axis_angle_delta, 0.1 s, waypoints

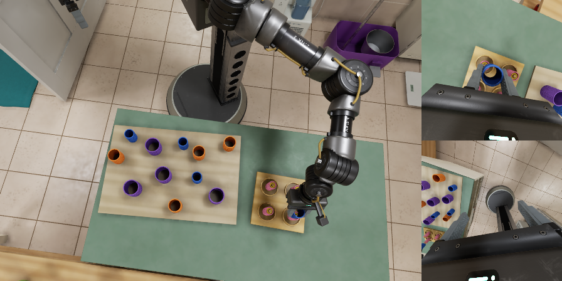R 453 60 428, 0 0 -100, 0 -100 0, 110. L 60 849 139, 18 34 -92, 89 -45 1, 37. Camera 363 748 1101, -14 -25 -96, -91 41 3

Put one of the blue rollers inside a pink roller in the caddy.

right position: 0.0 0.0 0.0; rotation: -0.06 0.17 -0.98 0.1
left position: -0.6 0.9 0.0; rotation: 0.06 0.11 0.99 4.4; gripper: 2.8
